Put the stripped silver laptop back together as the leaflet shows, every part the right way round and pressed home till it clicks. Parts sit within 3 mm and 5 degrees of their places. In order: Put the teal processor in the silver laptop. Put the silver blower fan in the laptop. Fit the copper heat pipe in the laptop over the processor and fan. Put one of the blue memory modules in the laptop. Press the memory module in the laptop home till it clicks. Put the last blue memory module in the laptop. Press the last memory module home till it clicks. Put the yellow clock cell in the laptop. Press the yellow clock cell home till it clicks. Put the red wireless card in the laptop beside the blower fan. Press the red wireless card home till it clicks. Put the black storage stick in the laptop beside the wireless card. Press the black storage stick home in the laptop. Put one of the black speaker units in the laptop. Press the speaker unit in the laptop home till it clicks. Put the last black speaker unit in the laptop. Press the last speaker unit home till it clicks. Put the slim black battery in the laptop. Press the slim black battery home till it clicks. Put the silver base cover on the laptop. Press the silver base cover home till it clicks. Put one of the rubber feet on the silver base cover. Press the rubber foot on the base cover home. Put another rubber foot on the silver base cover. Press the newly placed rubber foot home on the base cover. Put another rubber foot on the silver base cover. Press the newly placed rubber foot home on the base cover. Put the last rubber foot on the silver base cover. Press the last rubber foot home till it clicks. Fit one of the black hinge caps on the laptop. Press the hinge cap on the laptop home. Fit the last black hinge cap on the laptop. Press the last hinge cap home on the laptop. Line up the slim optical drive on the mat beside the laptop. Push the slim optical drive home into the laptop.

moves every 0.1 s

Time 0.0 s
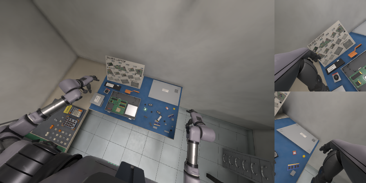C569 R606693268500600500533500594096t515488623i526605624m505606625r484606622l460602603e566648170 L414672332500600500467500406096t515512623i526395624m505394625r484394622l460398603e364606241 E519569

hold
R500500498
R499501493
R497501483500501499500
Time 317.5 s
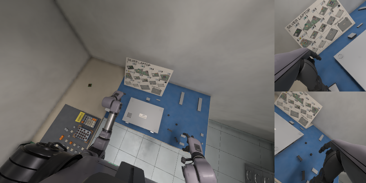C569 R585684223500600500532500595056t515498624i525595626m505544574r489540566l473538560e564620121 L465705309500600500459500409066t515509624i526399626m505456574r489460566l473462559e442652208 E519569

Lt500504499i500497499
hold
hold
hold
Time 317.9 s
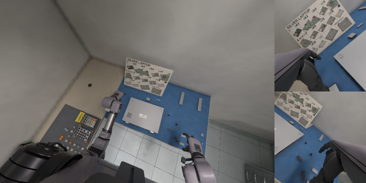C569 R585684223500600500532500595056t515498624i525595626m505544574r489540566l473538560e564620121 L465705309500600500459500409070t515512623i526397625m505456574r489460566l473462559e442652208 E519569

B499498495
B497495487
B495490477
B493486467
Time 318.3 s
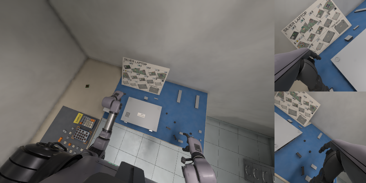C569 R584685225500600500533500594056t515498624i525595626m505544574r489540566l473538560e562621124 L464706312500600500459500409071t515512623i526397625m505456574r489460566l473462559e440653211 E519569

B492482458
B490479451
B487476443
B485473435
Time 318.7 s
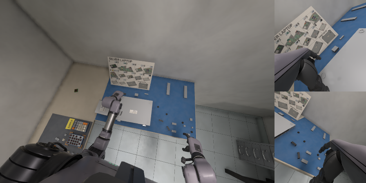C569 R583683223500600500535500594056t515498624i525595626m505544574r489540566l473538560e560619125 L466704313500600500457500410071t515512623i526397625m505456574r489460566l473462559e438651213 E519569

B484471429
B483468424
B482467421
B481466417
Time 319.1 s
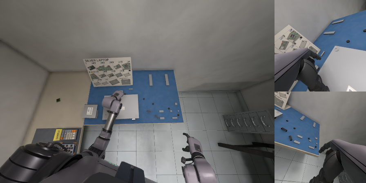C568 R585684223500600500535500594056t515498624i525595626m505544574r489540566l473538560e561620125 L468705313500600500457500410071t515512623i526397625m505456574r489460566l473462559e440652213 E519569

B481466416
B481465415
B481465415
B481465416
